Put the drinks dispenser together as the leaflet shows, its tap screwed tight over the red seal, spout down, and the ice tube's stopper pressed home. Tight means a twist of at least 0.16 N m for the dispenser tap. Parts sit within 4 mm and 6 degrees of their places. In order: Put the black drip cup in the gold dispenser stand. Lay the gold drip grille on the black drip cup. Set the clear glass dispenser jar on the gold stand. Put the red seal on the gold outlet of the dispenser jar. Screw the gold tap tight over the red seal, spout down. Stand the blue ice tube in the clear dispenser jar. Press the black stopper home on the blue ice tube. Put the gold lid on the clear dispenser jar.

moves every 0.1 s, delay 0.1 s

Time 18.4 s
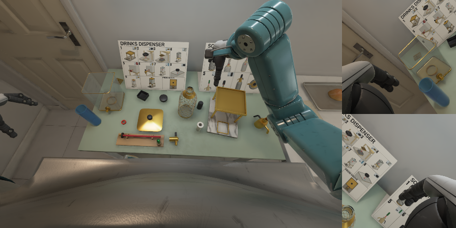C562 R534582343500600500503500600096t515488623i521606624m504606625e580582289 L370595303500600500497500400096t515512623i521394624m504394625e382584220 E501562

hold
E499491
E497472
E495454
E495452
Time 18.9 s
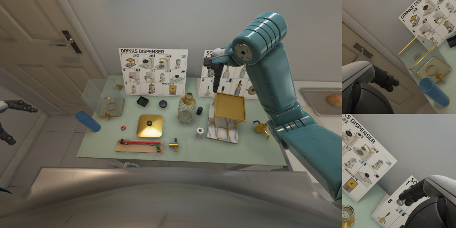C558 R534583342500600500502500600096t515488623i521606624m504606625e580583289 L370596301500600500497500400096t515512623i521394624m504394625e382585218 E501558

hold
hold
hold
hold
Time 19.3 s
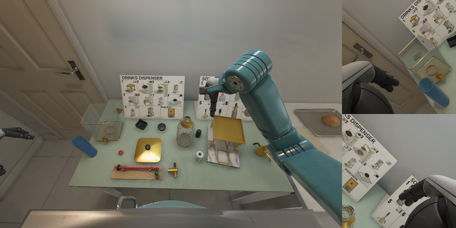C550 R532585340500600500501500600096t515488623i521606624m504606625e579585288 L369598297500600500499500400096t515512623i521394624m504394625e382587214 E500550

hold
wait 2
R503499513501494500500t500501500i500499500 L500500492501506501500
R506498527501487501500t500507502i500495501m500497500 L500500483502512502500
R509497539501482501500t500501500i500499500m500498500 L501500476503517503500
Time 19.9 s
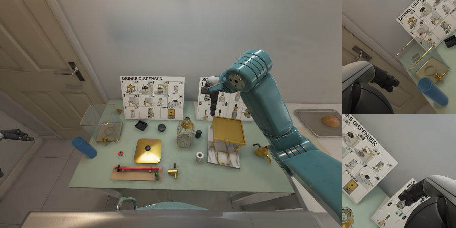C550 R533585344500600501495499600096t515489623i521604625m504606625e580584288 L369598295499600501493501400096t515512623i521394624m504394625e383587213 E500550

R511497548502478501500t500508502i500495502 L501500472504521504500
R512498552503476502500t500518503i500488503m500495501 L501501470504523504500
R512497551503477502500t500503500i500495500m500495500 L501501470504523503500
R510497542503481502500m500496500 L500500476503519503500
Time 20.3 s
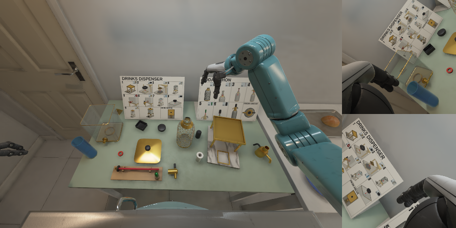C550 R538584364498600502464498593081t515502626i521595627m504602626e583578291 L369598283495600508463506407096t515512623i521394624m504394625e388587205 E500550

R507497531503486501500t500496499i500504499m500500499 L500500484502513502500
R504498517t500512501i500494501m500495500 L500501491500507501500
R501499505501498500500t500498500i500501500m500498500
Rt500495499
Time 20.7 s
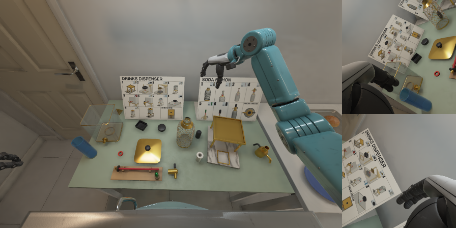C550 R540583375496600504449495586077t515504626i521593627m504597625e582571296 L369598277494599512447507415096t515512623i521394624m504394625e390587201 E500550

R500500500m500501500
hold
B499506500
B497517499
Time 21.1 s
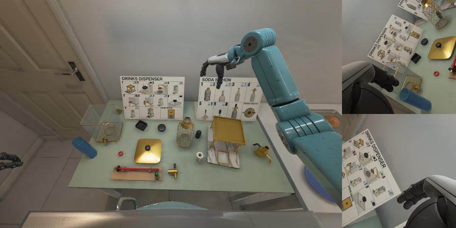C550 R540583375496600504449495586087t515496624i521598626m504597625e582571296 L369598277494599512447507415096t515512623i521394624m504394625e390587201 E500550

B495530498
B494541498
B492549497
B491555497
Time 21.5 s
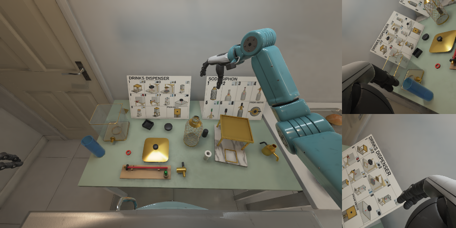C550 R540583375496600504449495586087t515496624i521598626m504597625e584571297 L369598277494599512448507415096t515512623i521394624m504394625e392587202 E500550

B491560497
B491562497
B490560496
B491556497
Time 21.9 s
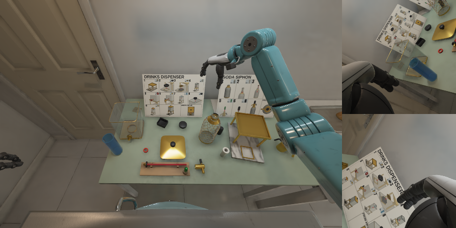C550 R540583375496600504449495586087t515496624i521598626m504597625e586571297 L369598277494599512448507415096t515512623i521394624m504394625e393587202 E500550

B492551497
B493543498
B494533498
B496522499
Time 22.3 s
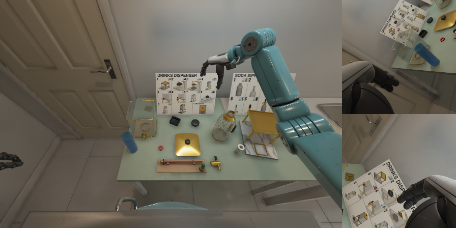C550 R541583375496600504449495586087t515496624i521598626m504597625e584571297 L369598277494599512448507415096t515512623i521394624m504394625e392587202 E500550

L503498500 B499511499
hold
hold
hold
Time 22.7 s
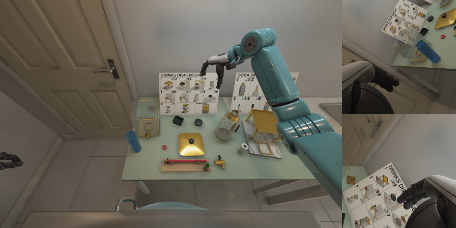C550 R540583375496600504449495586087t515496624i521598626m504597625e582571296 L369598277494599512447507415096t515512623i521394624m504394625e389586201 E500550

hold
hold
hold
hold
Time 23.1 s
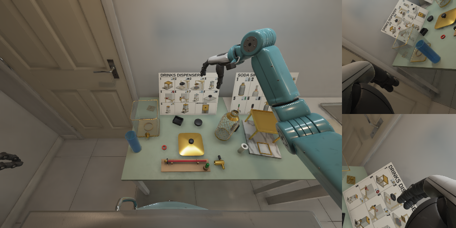C550 R540583375496600504449495586087t515496624i521598626m504597625e582571296 L369598277494599512448507415096t515512623i521394624m504394625e390586201 E500550

hold
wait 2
R500503500 L500503500
R500508500e500508501 L500508500e500506499
R500513500e500514502 L500512500e499511499
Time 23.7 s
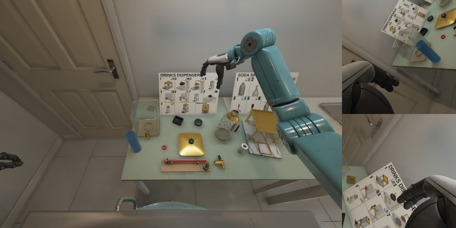C550 R540584375496600504449495586087t515496624i521598626m504597625e582571296 L369598277494599512448507415096t515512623i521394624m504394625e390587201 E500550

R500517501e501519502 L500516501e499516500
R500520501e501521502 L500520501e500518500
R500524500e501525501 L500524500e502520499
R500527500e501526500 L500527499e504521499
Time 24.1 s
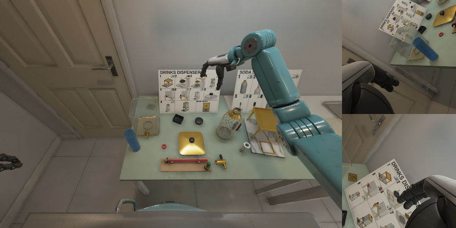C550 R540584373496600504449495586087t515496624i521598626m504597625e582572295 L369598276494599512447507415096t515512623i521394624m504394625e390586200 E500550

R500525500e502524501 L500524500e503520500
R500522500e502522502 L500521500e501519501
R500520500e501522503 L500520500e501519501
R501521500e501523503 L500521500e501519501
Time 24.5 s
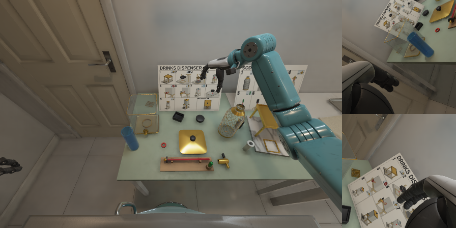C550 R540586371496600504449495586087t515496624i521598626m504597625e583574294 L369600273494599511448507415096t515512623i521394624m504394625e391585197 E500550

R501522500e501523503 L500521500e501519501
R500521500499500500500e501522503 L500520500499500500500e501519501
R500519501e501521504 L500519500e501518502
R500518501e502521504 L500519501e501518501
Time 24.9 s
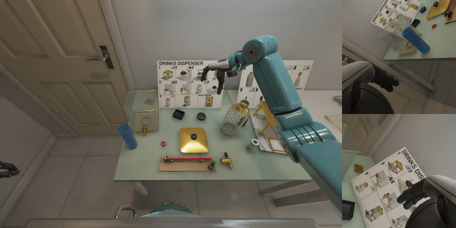C550 R540586369496600503449495586087t515496624i521598626m504597625e583575292 L369600271494599511448506415096t515512623i521394624m504394625e392585195 E500550

R500521500e503523503 L500521500e503519501
R500521500e502524503 L500521500e503519501
R500522500e502524503 L500521500e503519501
R500520500e502523503 L500520500e503519501
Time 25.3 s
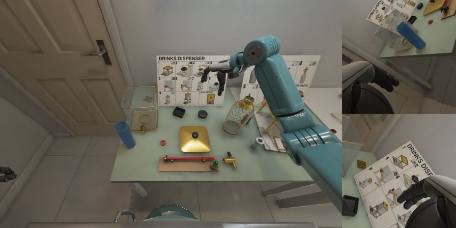C550 R540586366496600503449495586087t515496624i521598626m504597625e584576290 L369600268494599511448506415096t515512623i521394624m504394625e393584192 E500550

R500519500e502522503 L500519500e503518501
R500520500e503522503 L500520500e503518501
R500522500e503523503 L500521500e503518501
R500520500e502523504 L500520500e503518501
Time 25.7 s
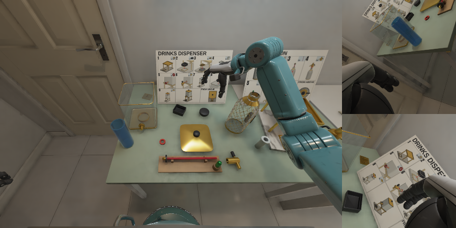C550 R540585362496600503449495586087t515496624i521598626m504597625e585577288 L369599264494599511447506415096t515512623i521394624m504394625e394583190 E500550

R500518500e502522504 L500519500e503517501
R500519500e503522504 L500519500e503517501
R500520500e503523504 L500520500e503518501
R500521500e503524504 L500521500e504518502
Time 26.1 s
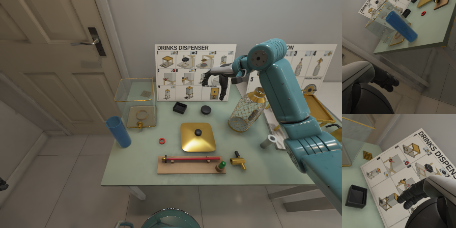C550 R540585359496600503449495586087t515496624i521598626m504597625e586577286 L369599261494599511447506415096t515512623i521394624m504394625e395582186 E500550

R500520500e503523504 L500520500e504518501
R500519500e503523504 L500520500e504517501
R500517500e504522505 L500519500e504517501
R500514499e504520507 L500515500e503516502
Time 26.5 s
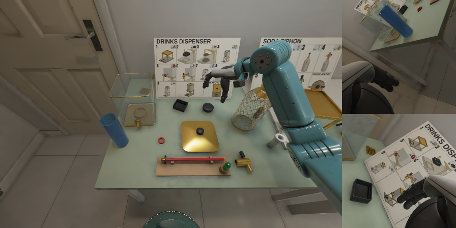C550 R540585354496600503449495586087t515496624i521598626m504597625e588578284 L369599256494599511447506415096t515512623i521394624m504394625e397580183 E500550

R500510499501500500500e503516506 L500511500501500500500e502512501
R500505500e502508503 L500506499e502506500
R500501500 L500502499
hold
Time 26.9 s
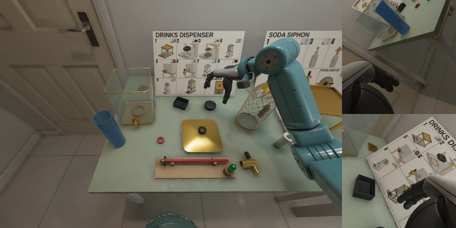C550 R540582351496600504449495586087t515496624i521598626m504597625e589578282 L369596253494599512448507415096t515512623i521394624m504394625e398578179 E500550

hold
hold
hold
R489505507500494500500
